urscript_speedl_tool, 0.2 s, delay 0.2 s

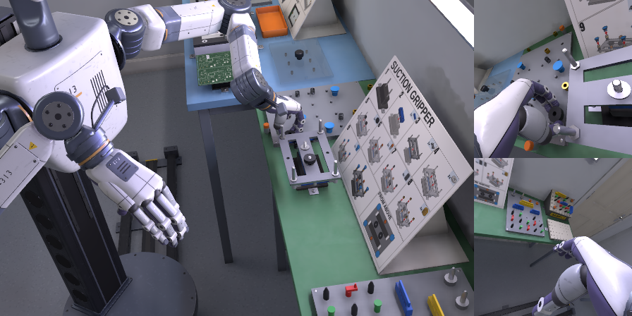R -203 626 605, 0 100 0, 89 0 -45, 96, tips 15 -12 123, 21 106 124, 4 106 125, -13 107 122, -28 104 102. L 53 905 1161, 0 100 1, -81 0 -58, 22, tips 15 -30 123, 23 -68 125, 6 -66 124, -10 -40 63, -21 -39 57. Base. Camera 1754, -6 64 76, 100 10 0

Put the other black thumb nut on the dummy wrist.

speedl(in_tool([0.000, 0.000, 0.000, 0.00, 0.00, 0.00]), a=5) # right
rq_move(0) # right
set_thumb([0.000, 0.000, 0.000]) # right
set_index([0.000, 0.000, 0.000]) # right
set_middle([0.000, 0.000, 0.000]) # right
set_ring([0.000, 0.000, 0.000]) # right
set_little([0.000, 0.000, 0.000]) # right
speedl(in_tool([0.000, 0.000, -0.019, 0.00, 0.00, 0.00]), a=5) # left
rq_move(239) # left
set_thumb([0.002, 0.021, 0.013]) # left
set_index([0.001, -0.007, 0.006]) # left
set_middle([0.001, -0.011, 0.011]) # left
set_ring([0.000, 0.001, -0.008]) # left
set_little([0.000, 0.000, 0.000]) # left
set_base([0.000, 0.000, 0.00])
